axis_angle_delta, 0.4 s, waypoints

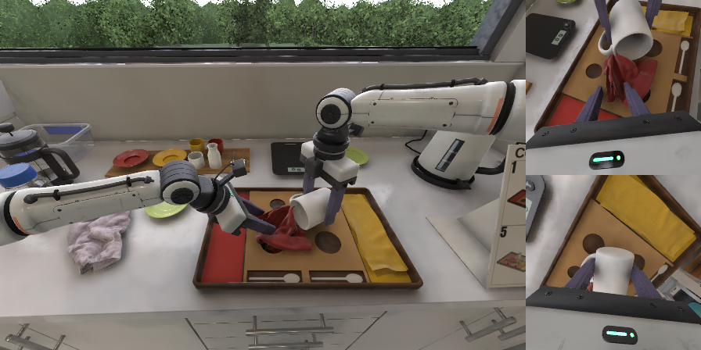R 504 -164 65, -4 -2 -100, -91 -41 5, 76. L 498 -26 33, 27 -58 -77, -91 -41 0, 50. Base. Head -3 39. Camera 156 -5 465, 78 -4 -63, -5 -100 0

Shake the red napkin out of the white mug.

right position: 0.0 0.1 0.3; rotation: 0.75 -0.32 0.57 0.1; gripper: 3.7
left position: -0.3 0.6 0.6; rotation: -0.28 0.95 -0.09 0.2; gripper: 6.0
base: 0.0 0.0 0.0
